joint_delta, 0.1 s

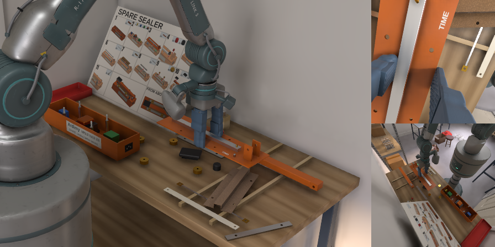R joints 3 38 115 0 26 -100, 518 -25 108, 1 0 -100, -99 -12 -1, 50. Torso joints 255. Base. Camera -418 -1043 895, 58 67 -47, 77 -64 4

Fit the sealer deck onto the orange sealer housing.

R455473552505477540491
